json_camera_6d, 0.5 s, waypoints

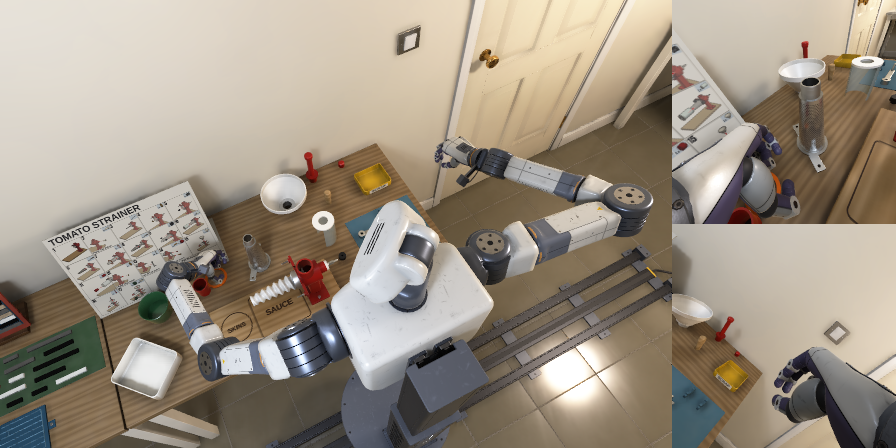R 335 -197 1418, -16 22 96, -59 -80 8, 8, tips 15 35 125, 23 59 125, 6 59 125, -10 40 66, -22 39 60. L -376 157 1529, 48 48 74, -6 86 -51, 24, tips 16 -20 107, 16 -73 108, 6 -44 74, -10 -41 66, -22 -39 60. Base. Camera 2270, -7 -50 -86
{"right": {"position": [0.335, -0.197, 1.418], "rotation": [-0.792, 0.554, -0.258, -0.589, -0.804, 0.083], "gripper": 0.008, "thumb": [0.015, 0.035, 0.125], "index": [0.023, 0.059, 0.125], "middle": [0.006, 0.059, 0.125], "ring": [-0.010, 0.040, 0.066], "little": [-0.022, 0.039, 0.060]}, "left": {"position": [-0.376, 0.157, 1.529], "rotation": [0.874, -0.205, -0.441, -0.060, 0.855, -0.515], "gripper": 0.024, "thumb": [0.016, -0.020, 0.107], "index": [0.016, -0.073, 0.108], "middle": [0.006, -0.044, 0.074], "ring": [-0.010, -0.041, 0.066], "little": [-0.022, -0.039, 0.060]}, "base": [0.000, 0.000, 0.000]}

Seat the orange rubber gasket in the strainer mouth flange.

{"right": {"position": [0.335, -0.197, 1.418], "rotation": [-0.792, 0.554, -0.258, -0.589, -0.804, 0.082], "gripper": 0.009, "thumb": [0.016, 0.035, 0.125], "index": [0.024, 0.059, 0.125], "middle": [0.006, 0.059, 0.125], "ring": [-0.010, 0.040, 0.066], "little": [-0.021, 0.039, 0.060]}, "left": {"position": [-0.398, 0.142, 1.565], "rotation": [0.839, 0.467, -0.281, -0.541, 0.776, -0.324], "gripper": 0.015, "thumb": [0.017, -0.026, 0.106], "index": [0.017, -0.067, 0.108], "middle": [0.006, -0.044, 0.075], "ring": [-0.010, -0.041, 0.066], "little": [-0.021, -0.039, 0.060]}, "base": [0.000, 0.000, 0.001]}
